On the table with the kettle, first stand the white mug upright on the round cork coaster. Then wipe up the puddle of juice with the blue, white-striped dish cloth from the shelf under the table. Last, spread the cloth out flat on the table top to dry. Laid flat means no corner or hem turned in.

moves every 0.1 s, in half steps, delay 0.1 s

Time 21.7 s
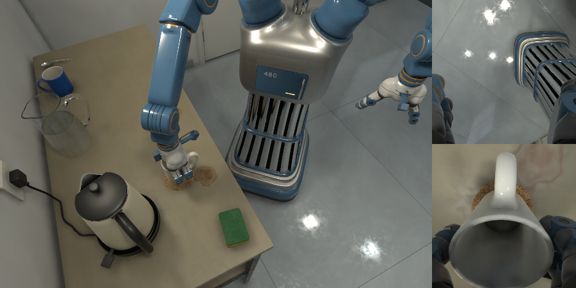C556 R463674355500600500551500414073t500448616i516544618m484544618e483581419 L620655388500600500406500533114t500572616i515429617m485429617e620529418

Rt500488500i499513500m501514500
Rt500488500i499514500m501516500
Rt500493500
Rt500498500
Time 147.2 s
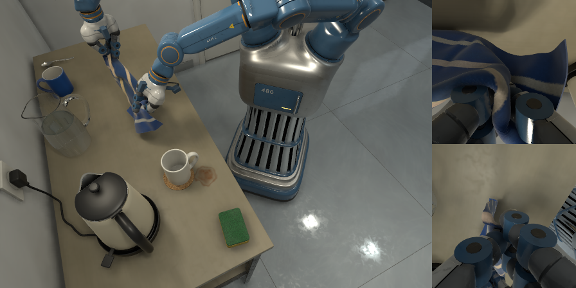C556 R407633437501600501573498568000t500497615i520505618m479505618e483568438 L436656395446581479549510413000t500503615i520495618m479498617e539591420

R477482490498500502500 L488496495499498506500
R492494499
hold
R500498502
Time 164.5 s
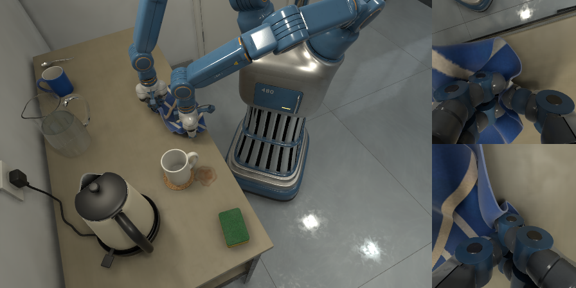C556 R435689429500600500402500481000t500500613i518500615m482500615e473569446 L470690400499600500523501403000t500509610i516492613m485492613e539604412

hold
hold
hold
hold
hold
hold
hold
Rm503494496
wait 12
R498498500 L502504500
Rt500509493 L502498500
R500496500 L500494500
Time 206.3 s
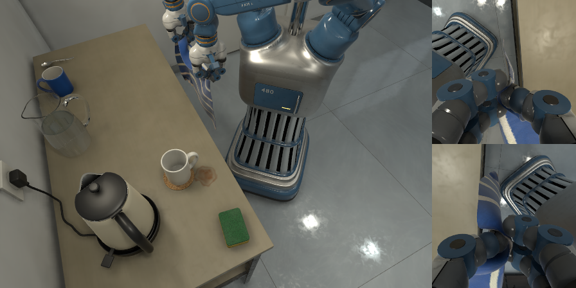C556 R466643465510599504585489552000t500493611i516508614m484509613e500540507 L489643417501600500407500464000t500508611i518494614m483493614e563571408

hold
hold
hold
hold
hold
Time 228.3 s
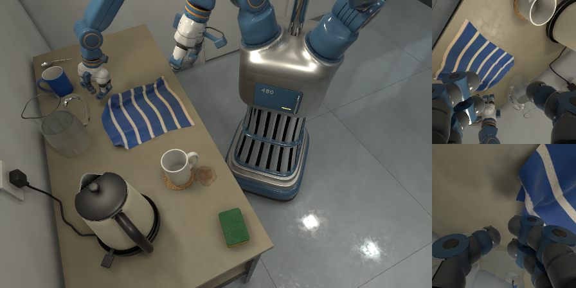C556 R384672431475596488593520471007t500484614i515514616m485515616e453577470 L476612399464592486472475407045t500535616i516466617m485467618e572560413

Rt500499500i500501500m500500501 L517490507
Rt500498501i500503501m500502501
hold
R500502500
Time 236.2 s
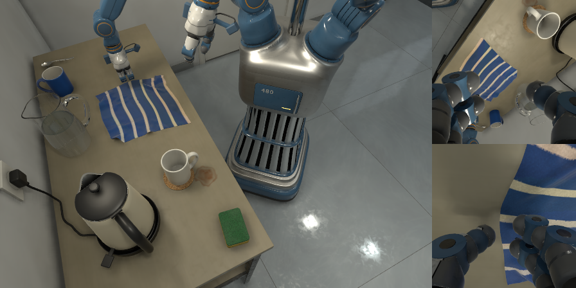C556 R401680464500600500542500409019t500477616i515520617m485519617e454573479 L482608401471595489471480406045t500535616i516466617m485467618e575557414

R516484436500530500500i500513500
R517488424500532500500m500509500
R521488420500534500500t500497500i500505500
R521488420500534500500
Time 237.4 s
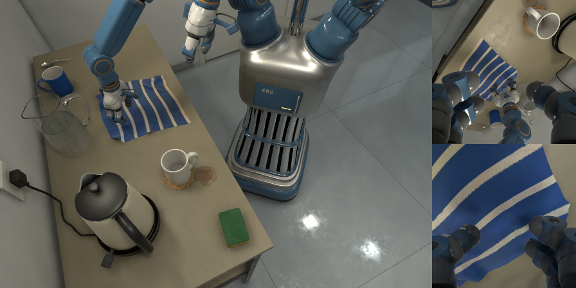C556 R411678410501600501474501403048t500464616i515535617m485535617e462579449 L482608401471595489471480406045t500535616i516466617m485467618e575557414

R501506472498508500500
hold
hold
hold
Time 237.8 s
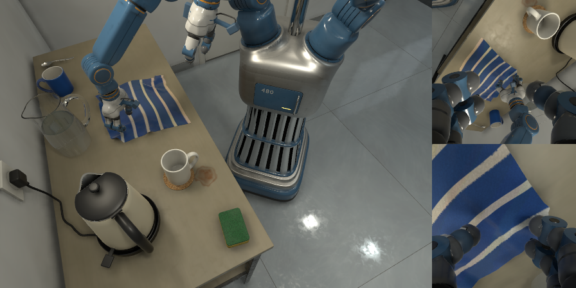C556 R411679405501600500469500405048t500464616i515535617m485535617e463583444 L482608401471595489471480406045t500535616i516466617m485467618e575557414

R496514500
R490530501500500502500
R490536501
R496532500
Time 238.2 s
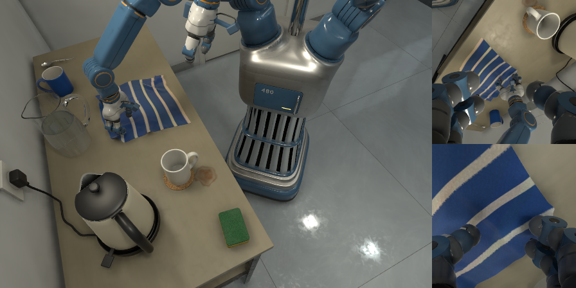C556 R410684405500600500469500405048t500464616i515535617m485535617e462586444 L482608401471595489471480406045t500535616i516466617m485467618e575557414

R500526500
R500520500
R500512500
hold
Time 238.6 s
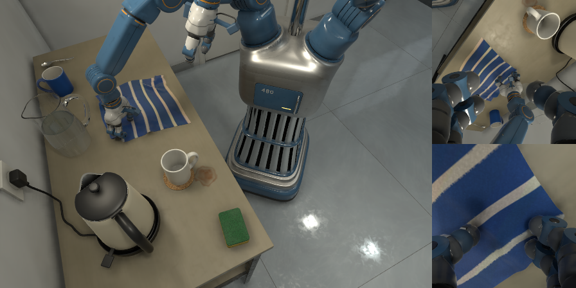C556 R409688405500600500469500405048t500464616i515535617m485534617e461590443 L482608401471595489471480406045t500535616i516466617m485467618e575557414

hold
Rt500503500i500498500m500497500
Rt500505500i500495500m500495500
hold
Rt500505500i500495500m500495500
R500508500t500505500i500496500m500495500
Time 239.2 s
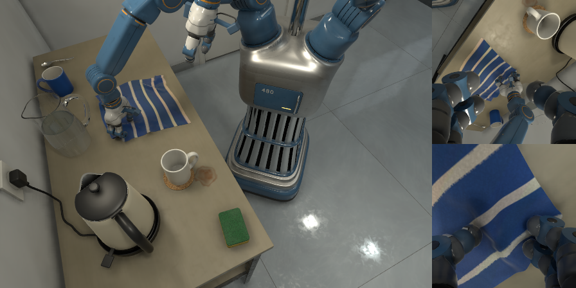C556 R409688405500600500469500405042t500466616i515532617m485531617e461590442 L482608401471595489471480406045t500535616i516466617m485467618e575557414

Ri500496500m500495500
Rt500504500i500496500m500495500
R502506500t500504500i500496500m500495500
Rt500504500i500496500m500495500
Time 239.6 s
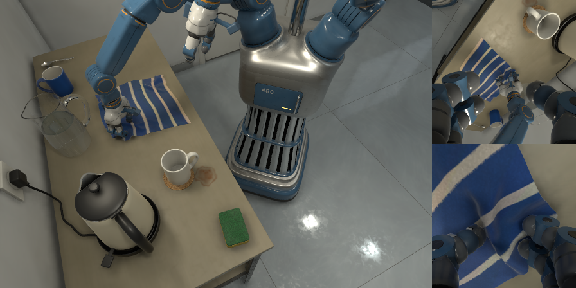C556 R409688405500600500469500405034t500470616i515527617m485526617e461590442 L482608401471595489471480406045t500535616i516466617m485467618e575557414

Rt500504500i500496500m500495500
R500508500t500504500i500496500m500495500
Rt500504500i500496500m500495500
R500506500t500504500i500496500m500495500
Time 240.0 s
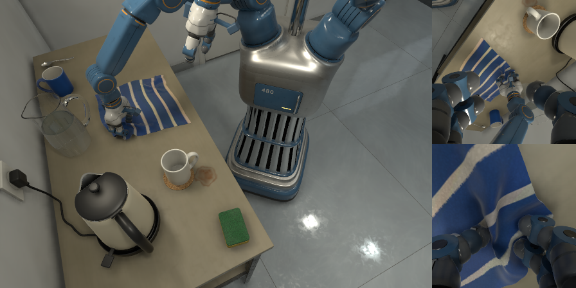C556 R409688405500600500469500405025t500474615i515523617m485521617e461590442 L482608401471595489471480406045t500535616i516466617m485467618e575557414

Ri500496500m500495500
Rt500504501i500496500m500495500
R502508500i500496501m500495501
Rt500504500i500496500m500494503
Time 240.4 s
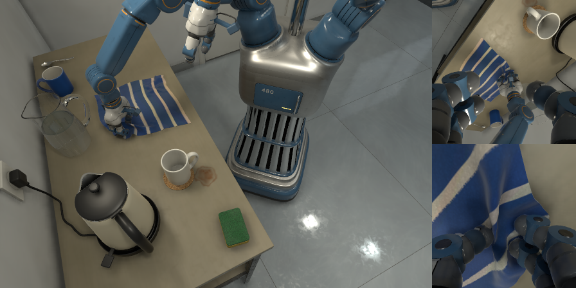C556 R409688405500600500469500405017t500478615i515519617m485516617e461590443 L482608401471595489471480406045t500535616i516466617m485467618e575557414

Rt500499500i500495500m500494502
R502508502i500493502m500494500
Ri500493503m500497500
Ri500492500m500502501
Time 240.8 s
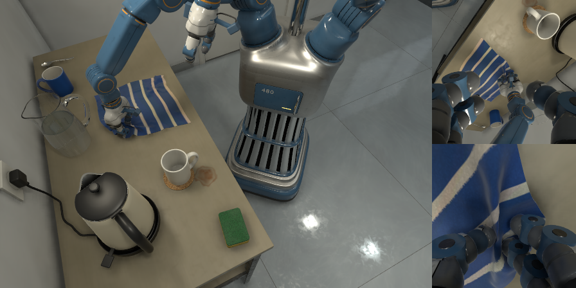C556 R409688404499600500469499405009t500479616i515515618m485508619e461590443 L482608401471595489471480406045t500535616i516466617m485467618e575557414

Rt500503499i500496498m500500499
Rt500508496i500495494m500495496
R500508504t500513493i500493493m500490494
Rt500513494i500492497m500491495
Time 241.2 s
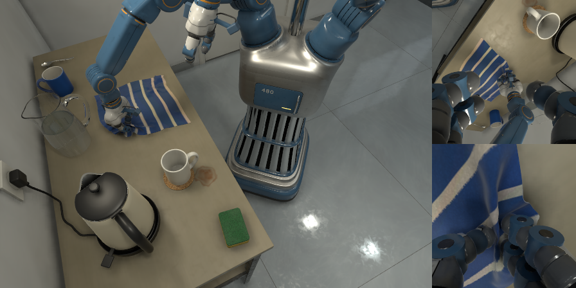C556 R409688404499600499469499405002t500481615i515506617m485505618e461590443 L482608401471595489471480406045t500535616i516466617m485467618e575557414

Rm500494496
hold
Rt500509495i499493497m500493495
Rm500492495
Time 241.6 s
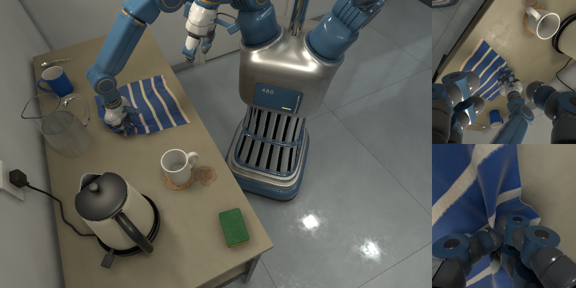C556 R409689405499600500469499405000t500487613i516502616m484503617e461590443 L482608401471595489471480406045t500535616i516466617m485467618e575557414

hold
hold
Rt500510495i498492495m500490493
R500502502
R500492500490500503500
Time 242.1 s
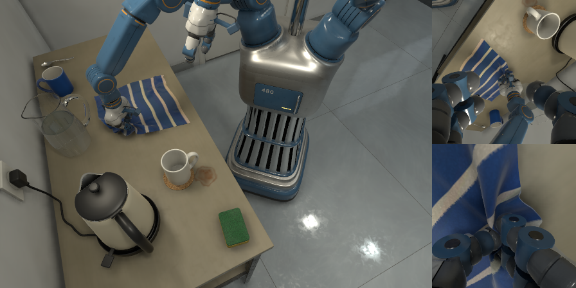C556 R409689405499600500469500405000t500487613i517501616m484503617e461590443 L482608401471595489471480406045t500535616i516466617m485467618e575557414

R500480500480500506500t500510494m501489493
R498472498478500506500
R500472496476500506500
R498478496475500508500t500510494i498491494
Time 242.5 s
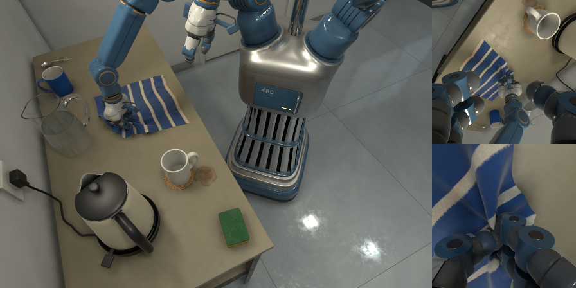C556 R409685405496599488469488406000t500488613i518502616m483502617e460584448 L482608401471595489471480406045t500535616i516466617m485467618e575557414

R498482496473500509500
R497480494473500509500
R499478494473500509500i497491494
R499480494473500509500
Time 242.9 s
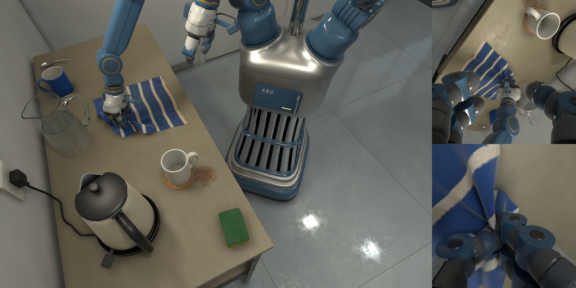C556 R409681403490594469471467410000t500489613i518502616m482502616e458577457 L482608401471595489471480406045t500535616i516466617m485467618e575557414

R498482496475500508500
R498486498484500505500
hold
hold
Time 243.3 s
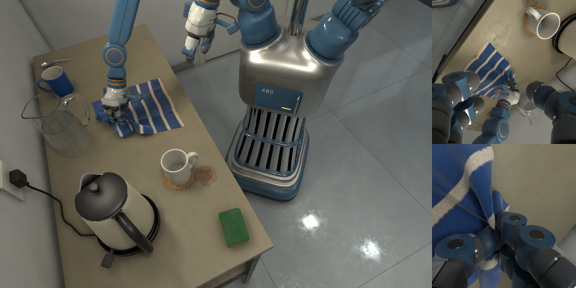C556 R408677403485587453473451417000t500489613i518502616m482502616e455575468 L482608401471595489471480406045t500535616i516466617m485467618e575557414

hold
hold
hold
hold
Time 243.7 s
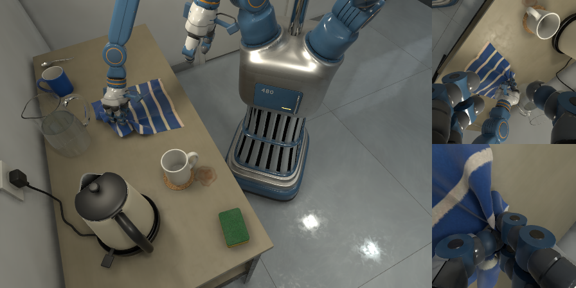C556 R408677402485587453473451417000t500489613i518502616m482502616e455575468 L482608401471595489471480406045t500535616i516466617m485467618e575557414

hold
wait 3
R500490502496500500500
R502482504494500501500
R503480508494500503500
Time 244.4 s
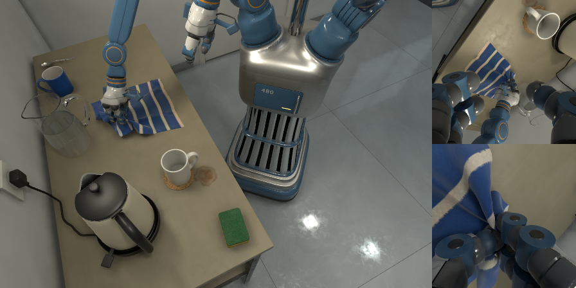C556 R408675403485586452473449418000t500489613i518502616m482502616e455575469 L482608401471595489471480406045t500535616i516466617m485467618e575557414

R503480506494500503500
R501478506494500503500
R503480506494498501500
R500488504
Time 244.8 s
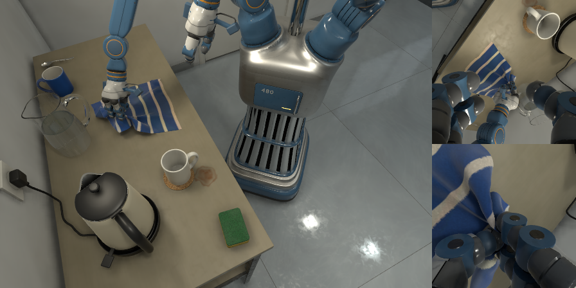C556 R409671404483584448474445420000t500489613i518502616m482502616e455573474 L482608401471595489471480406045t500535616i516466617m485467618e575557414

R500496502498500500500
hold
hold
hold
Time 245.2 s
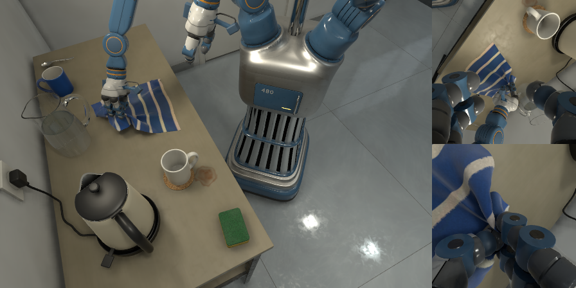C556 R409670404483583447474444421000t500489613i518502616m482502616e455572476 L482608401471595489471480406045t500535616i516466617m485467618e575557414

hold
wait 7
R502500500501486506500
R502500498501472510500
R500500500501466510500
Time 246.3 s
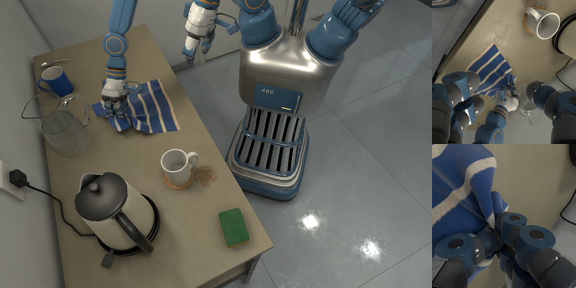C556 R409670404485583446482444419000t500489613i518502616m482502616e454573477 L482608401471595489471480406045t500535616i516466617m485467618e575557414

R502498500501466512500
R502500500501466512500
R502500498501466512500
R502500498501466512500
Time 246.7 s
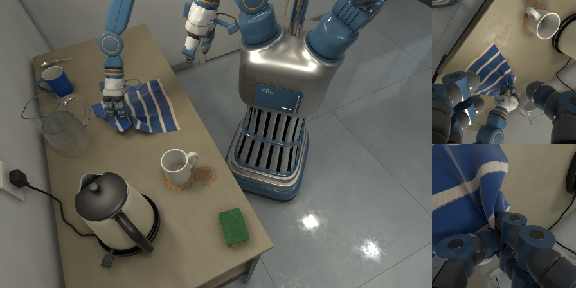C556 R410670404492582444509444418000t500489613i518502616m482502616e452576480 L482608401471595489471480406045t500535616i516466617m485467618e575557414

R502500498503466510500
R504498498503466510500
R502500500501468510500
R502500500501480506500
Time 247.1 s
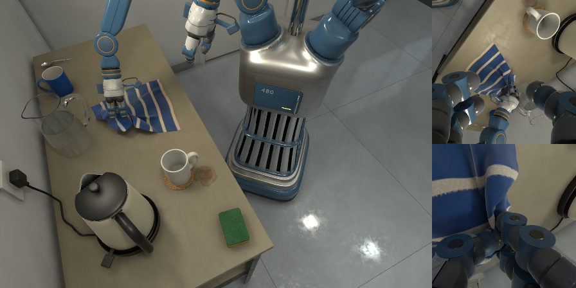C556 R410670403500583444535447422000t500489613i518502616m482502616e450579482 L482608401471595489471480406045t500535616i516466617m485467618e575557414

R500500500500494502500
hold
hold
hold
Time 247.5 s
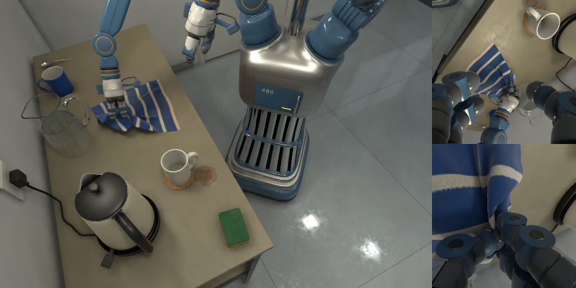C556 R410670403502583444540448425000t500489613i518502616m482502616e449580482 L482608401471595489471480406045t500535616i516466617m485467618e575557414

hold
hold
hold
hold
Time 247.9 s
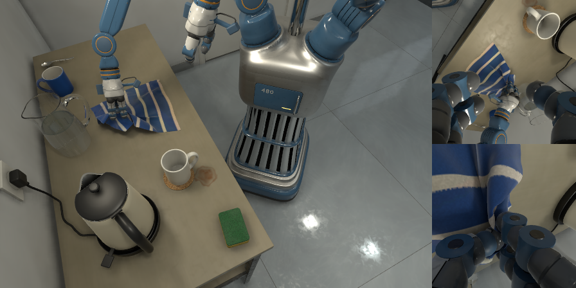C556 R410670403502583444540448425000t500489613i518502616m482502616e449580482 L482608401471595489471480406045t500535616i516466617m485467618e575557414

hold
hold
hold
hold
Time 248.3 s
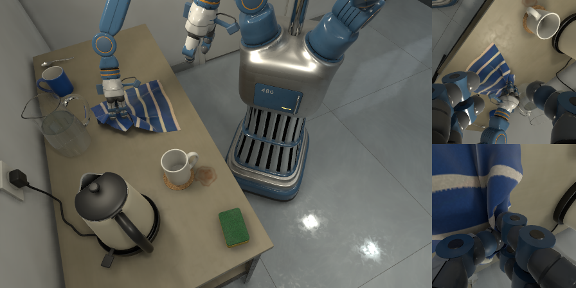C556 R410670403502583444540448424000t500489613i518502616m482502616e449580482 L482608401471595489471480406045t500535616i516466617m485467618e575557414

hold
hold
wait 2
R502510500500502504500
R504522500501502510500
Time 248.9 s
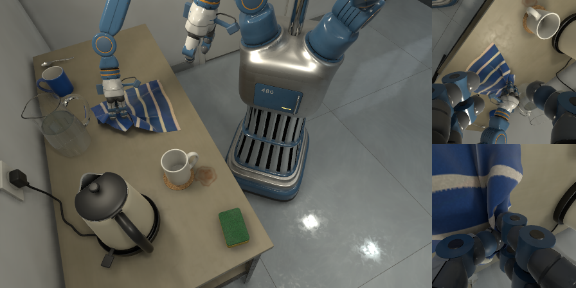C556 R410670403502583444540448424000t500489613i518502616m482502616e449580482 L482608401471595489471480406045t500535616i516466617m485467618e575557414

R508526501501504510500
R514522505501506506500
R519518508502506504500
R519516508502506504500
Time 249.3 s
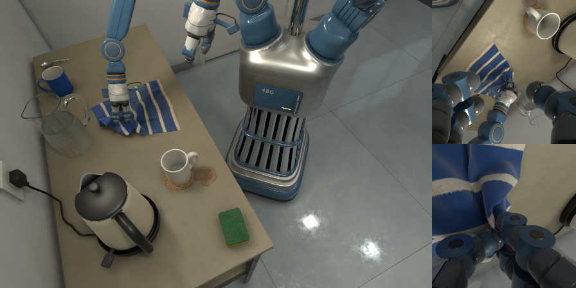C556 R412676403495583445541451423000t500489613i518502616m482502616e449580481 L482608401471595489471480406045t500535616i516466617m485467618e575557414

R521516510502506504500
R521516512504506502500
R521516510504504502500
R519514508502504502500
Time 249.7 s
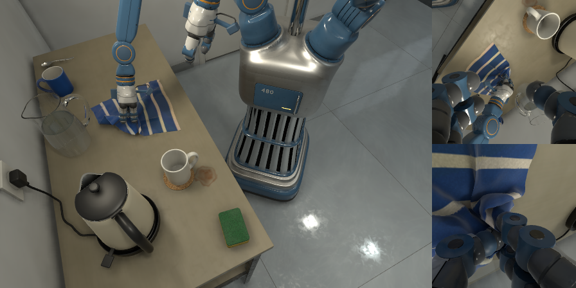C556 R416679406491584447538454420000t500489613i518502616m482502616e450578480 L482608401471595489471480406045t500535616i516466617m485467618e575557414

R512508505502504502500
R504502504
R500500500500500500500
hold
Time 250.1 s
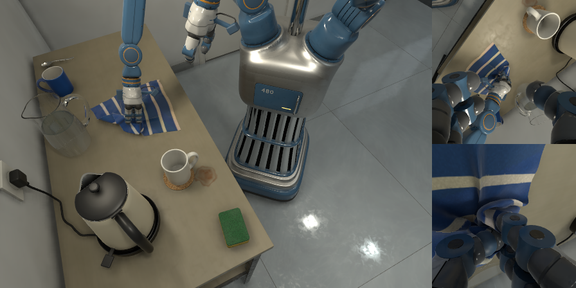C556 R419682407489585448537455418000t500489613i518502616m482502616e451577479 L482608401471595489471480406045t500535616i516466617m485467618e575557414

hold
hold
hold
hold
R498492498488500497500
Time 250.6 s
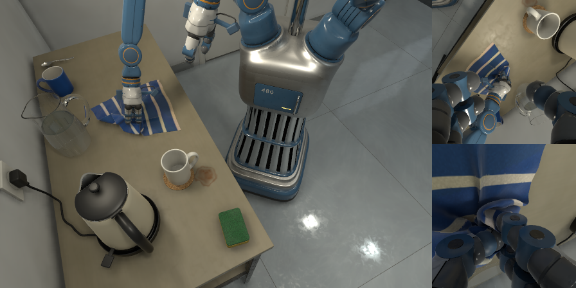C556 R419682407489585448537455418000t500489613i518502616m482502616e451577479 L482608401471595489471480406045t500535616i516466617m485467618e575557414

R493482495475500494500
R489478495471502495500
R489478495469502495500
R491480493469500495500
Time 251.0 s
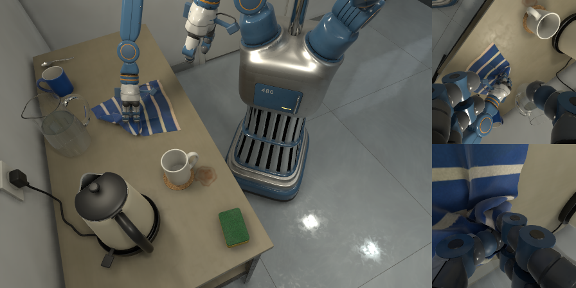C556 R418679406491577437535443426000t500489613i518502616m482502616e447583490 L482608401471595489471480406045t500535616i516466617m485467618e575557414

R491482495471500495500
R491482495471500493500
R493484495471498491500
R493486495471498491500
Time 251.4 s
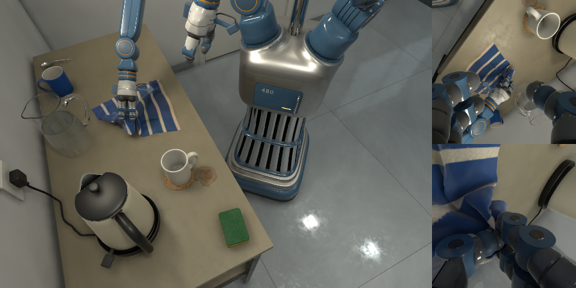C556 R416675404494562422531426440000t500489613i518502616m482502616e443597506 L482608401471595489471480406045t500535616i516466617m485467618e575557414

R493486495471498493500
R495486494471498493500
R494486497473498492500
R496490498483500493500
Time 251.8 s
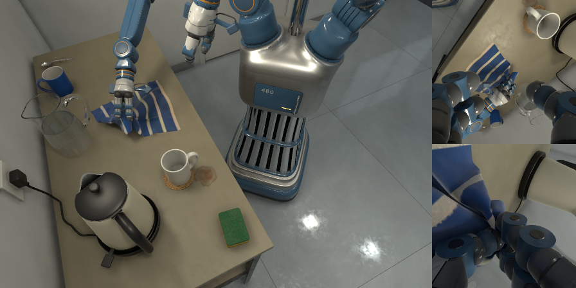C556 R414671403499544410526413458000t500489613i518502616m482502616e443615516 L482608401471595489471480406045t500535616i516466617m485467618e575557414

hold
hold
hold
hold
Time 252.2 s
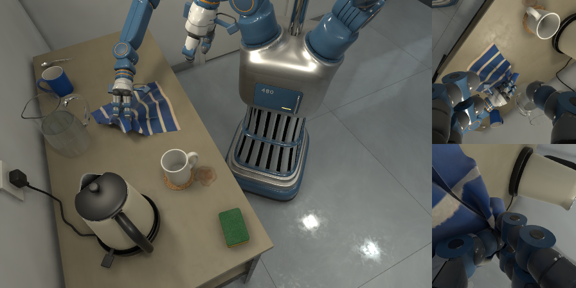C556 R414670403500537407524410464000t500489613i518502616m482502616e443620518 L482608401471595489471480406045t500535616i516466617m485467618e575557414

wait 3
R500500500501494514500
R500498498500488526500
R502498498501486530500
R500498500503488532500
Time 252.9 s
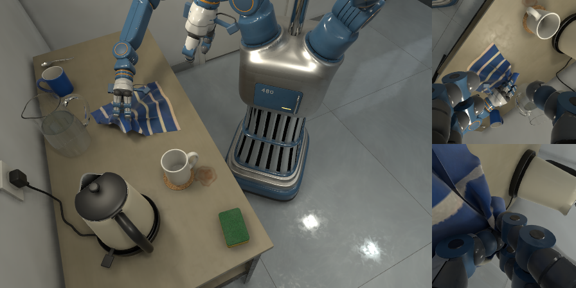C556 R414670403501537407534413465000t500489613i518502616m482502616e443621518 L482608401471595489471480406045t500535616i516466617m485467618e575557414

R500498500503488532500
R500498498501488530500
R500498498501488530500
R500498500503486530500e498492496
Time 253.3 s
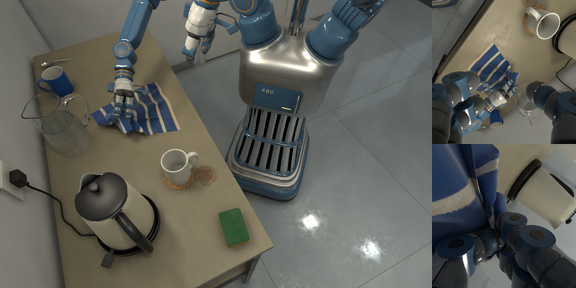C556 R414670402500539408557424469000t500490613i518502616m482502616e443621518 L482608401471595489471480406045t500535616i516466617m485467618e575557414

R502498500503486530500
R502496498501488530500
R500496498501488530500
R500498500503488528500
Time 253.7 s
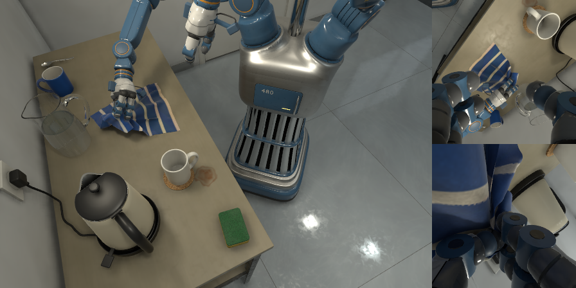C556 R414670402500540408576441474000t500490613i518502616m482502616e443621518 L482608401471595489471480406045t500535616i516466617m485467618e575558415

R500500500501492516500
R500500500501498506500
hold
hold
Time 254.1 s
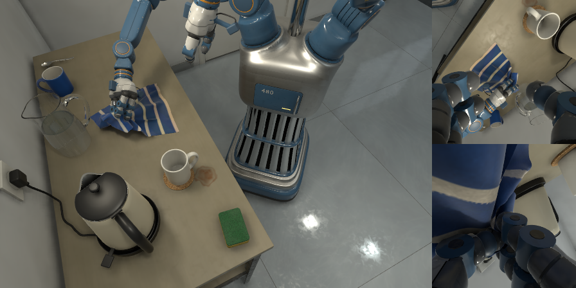C556 R414670402500541409585452479000t500490613i518502616m482501616e443621518 L482608401471595489471480406045t500535616i516466617m485467618e575558415

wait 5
Rt500509495
Rt500502498i497500499m503499499
Rt500487502i497517503m503517503
Rt500480503i497528502m503528502
Rt500476503i497530501m503531501
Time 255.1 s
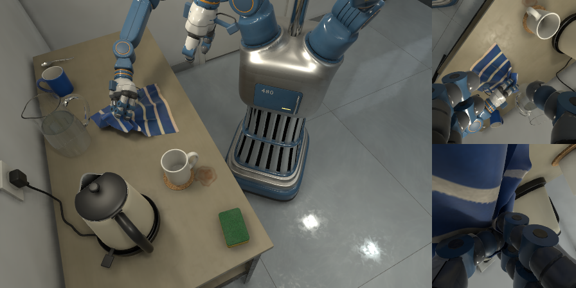C556 R414670402500541409585452478000t500488613i518504617m482503617e443621518 L482608401471595489471480406045t500535616i516466617m485467618e575558415

Rt500484502i499522500m501522500
Rt500491500m501513499
Rt500497500i500506499
hold
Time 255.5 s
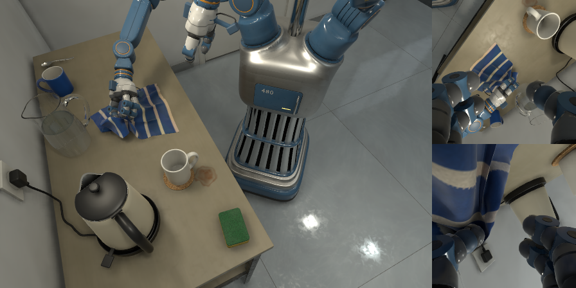C556 R414670402500541409585452478040t500467616i515530618m485529618e443621518 L482608401471595489471480406045t500535616i516466617m485467618e575558415

Rm500502500
hold
hold
hold
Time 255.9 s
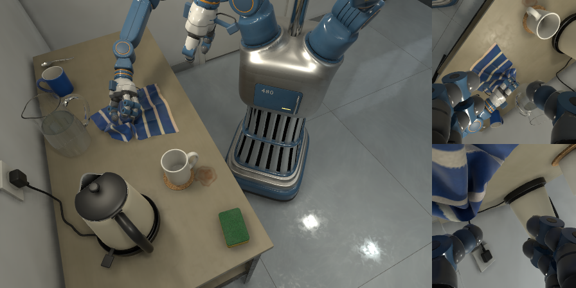C556 R414670402500541409585452478043t500466616i515532617m485532617e443621518 L482608401471595489471480406045t500535616i516466617m485467618e575558415

hold
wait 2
R500496504
R500480518
R501466532
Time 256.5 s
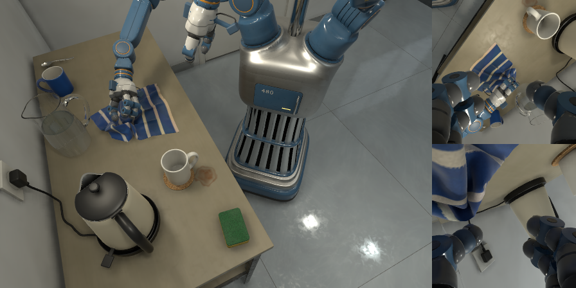C556 R414669402500541409585452478044t500466616i515532617m485533617e443620518 L482608401471595489471480406045t500535616i516466617m485467618e575558415

R501464532506504495500
R500470524513508491500
R501474514519512486500
R501474512523514484500
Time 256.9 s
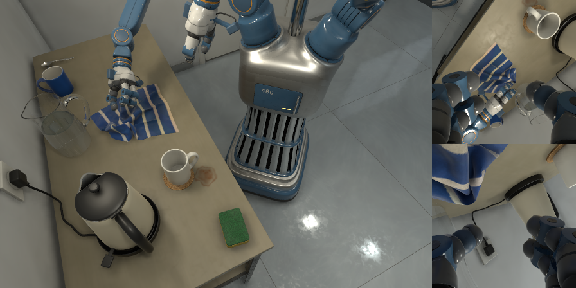C556 R414662408499546411583450473044t500466616i515532617m485533617e445609522 L482608401471595489471480406045t500535616i516466617m485467618e575558415

R501472512525512486500
R499472514525514486500
R501472512525514484500
R501472512525514484500
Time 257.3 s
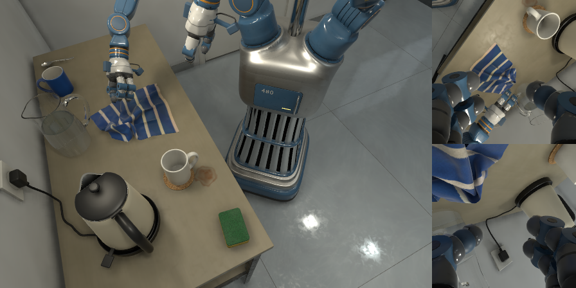C556 R414656411496561421573448456044t500466616i515532617m485533617e449587514 L482608401471595489471480406045t500535616i516466617m485467618e575558415

R499472512525514486500
R499474512523512488500
R499482508513508493500
hold
